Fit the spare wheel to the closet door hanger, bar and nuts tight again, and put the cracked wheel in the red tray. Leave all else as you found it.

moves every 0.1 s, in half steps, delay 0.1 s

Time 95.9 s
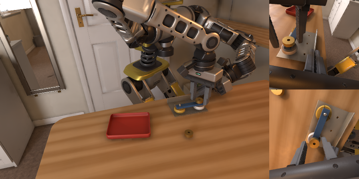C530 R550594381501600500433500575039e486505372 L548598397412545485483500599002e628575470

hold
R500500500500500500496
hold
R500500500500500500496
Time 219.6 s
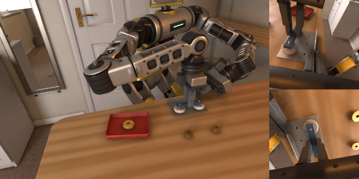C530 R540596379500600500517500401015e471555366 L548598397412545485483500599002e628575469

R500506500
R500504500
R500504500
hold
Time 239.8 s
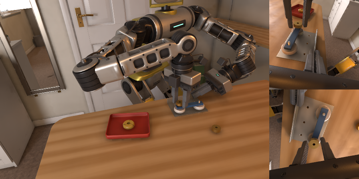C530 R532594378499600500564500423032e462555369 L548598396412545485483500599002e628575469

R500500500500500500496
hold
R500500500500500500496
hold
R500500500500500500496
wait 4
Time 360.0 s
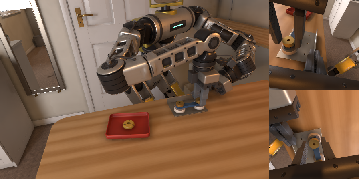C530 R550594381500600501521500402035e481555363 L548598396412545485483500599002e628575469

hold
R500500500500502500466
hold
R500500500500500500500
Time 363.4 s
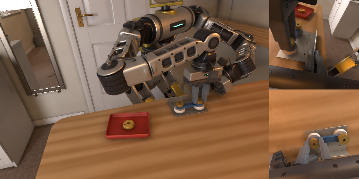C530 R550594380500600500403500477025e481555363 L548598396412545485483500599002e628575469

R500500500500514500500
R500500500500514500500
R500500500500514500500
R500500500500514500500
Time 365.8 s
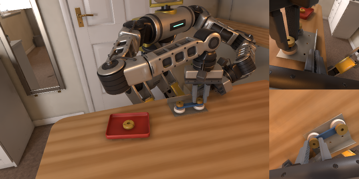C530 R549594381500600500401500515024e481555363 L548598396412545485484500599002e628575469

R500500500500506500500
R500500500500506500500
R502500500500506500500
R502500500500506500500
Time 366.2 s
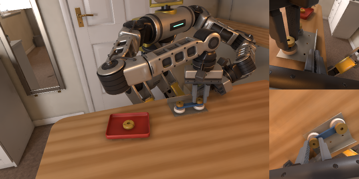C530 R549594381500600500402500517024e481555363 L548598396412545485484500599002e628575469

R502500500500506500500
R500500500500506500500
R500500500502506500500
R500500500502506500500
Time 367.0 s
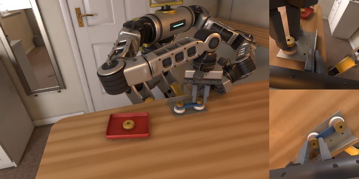C530 R549594381500600500403500524024e481555363 L548598396412545485484500599002e628575469

R500500500500506500500
R502500500500508500500
hold
R502500500500506500500
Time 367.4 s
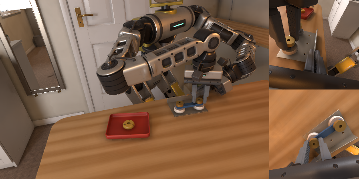C530 R549594381500600501404500528024e481555363 L548598396412545486484500599003e628575469

R500500500500500500500 L500500500500500500500
hold
hold
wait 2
R500500500500500500521 L500500500500500500525
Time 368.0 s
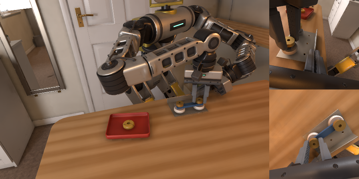C530 R549594381500600501404500529024e481555363 L548598396412545485484500599003e628575469

hold
hold
hold
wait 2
R500496500 L502496500
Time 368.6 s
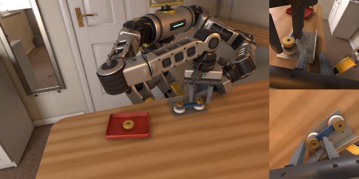C530 R549594381500600501404500529045e481555363 L548598396412545485484500599028e628575469

R500490500 L504492500
R500478500500498500500 L508486502
R500470498e502476496 L512480502
R500464498e504466496 L516476502
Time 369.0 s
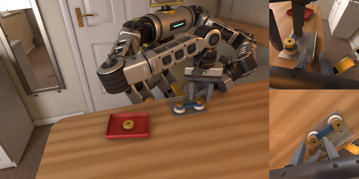C530 R549591381500600501404500528045e482554363 L549596397412545485484500599028e628574470

R498458498498500500500e500466496 L518474502
R494458498e496466498 L520472503
R490460496e492468500 L520472505
R486460492e488470500 L520474505
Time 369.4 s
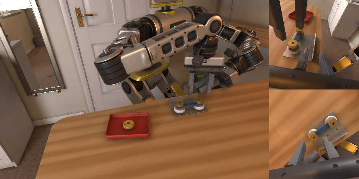C530 R549582380500600499404500528045e481547362 L553590397412545485484500599028e631571471

R482464488e482472503 L522476505e506492504
R480468485e478478505 L524474505e512486508
R476470485 L524476507
R474470483 L524476505500498498500
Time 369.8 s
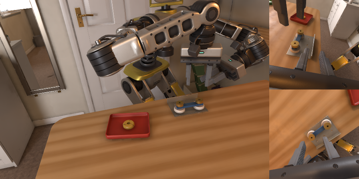C530 R545574377500600500404500528045e478541363 L558584398412545485484500599028e633568472

R473472481 L522478503
R471476481 L524478503500500500500
R473476481 L524478505
R475478481 L522480505
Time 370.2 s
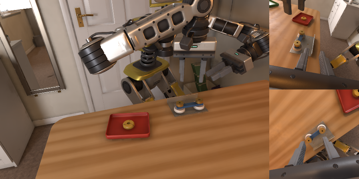C530 R538568373500600500404500528045e472539364 L563579399412546485483500599028e636565474

R476484485 L520484505
R482490490 L514490502
R490492494 L508494502
R496496496 L504496500
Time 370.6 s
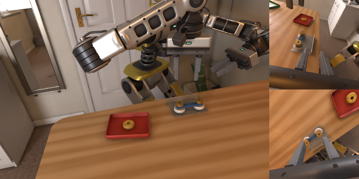C530 R534565371500600500404500528045e468538366 L567576400412546485483500599028e637563476

hold
hold
hold
hold
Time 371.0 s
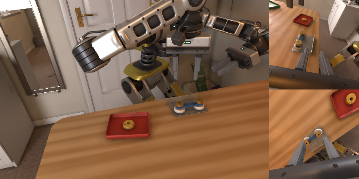C530 R533564370500600500404500528045e467538366 L567575400412546485483500599028e637563476

hold
hold
hold
hold
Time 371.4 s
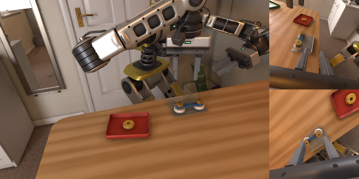C530 R533564370500600500404500528045e467538366 L567575400412546485483500599028e637563476

done
